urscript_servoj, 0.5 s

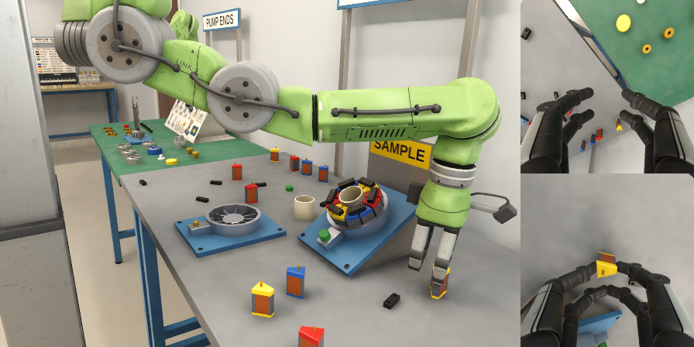R joints 35 -7 61 38 142 119 -103, 439 -434 925, -3 7 -100, -88 -48 0, 21, tips 18 -19 146, 18 19 146, -18 5 141, -18 -5 141. L joints 45 -20 83 52 125 152 -55, 390 460 1081, 10 -9 -99, 64 77 0, 39, tips 18 28 147, 18 -28 146, -18 -28 146, -18 27 146. Torso joints 847. Base. Camera -62 -785 1263, 46 83 -31, 88 -48 -1
servoj([0.6053, -0.1230, 1.0712, 0.6707, 2.4769, 2.0723, -1.8047]) # right
rq_move(212) # right
set_thumb([0.018, -0.019, 0.146]) # right
set_index([0.018, 0.019, 0.146]) # right
set_middle([-0.018, 0.005, 0.141]) # right
set_ring([-0.018, -0.005, 0.141]) # right
servoj([0.7920, -0.3454, 1.4533, 0.9041, 2.1805, 2.6576, -0.9674]) # left
rq_move(175) # left
set_thumb([0.018, 0.028, 0.147]) # left
set_index([0.018, -0.028, 0.146]) # left
set_middle([-0.018, -0.028, 0.146]) # left
set_ring([-0.018, 0.027, 0.146]) # left
set_torso([0.847])
set_base([0.000, 0.000, 0.0000])

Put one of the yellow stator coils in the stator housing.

servoj([0.5957, -0.1883, 1.3035, 0.6589, 2.3272, 2.3191, -1.9313]) # right
rq_move(242) # right
set_thumb([0.018, -0.001, 0.139]) # right
set_index([0.018, -0.008, 0.135]) # right
set_middle([-0.018, -0.007, 0.136]) # right
set_ring([-0.018, 0.007, 0.136]) # right
servoj([0.7927, -0.3459, 1.4528, 0.9050, 2.1812, 2.6570, -0.9675]) # left
rq_move(174) # left
set_thumb([0.018, 0.028, 0.146]) # left
set_index([0.018, -0.028, 0.147]) # left
set_middle([-0.018, -0.028, 0.147]) # left
set_ring([-0.018, 0.028, 0.147]) # left
set_base([0.000, 0.000, -0.0001])
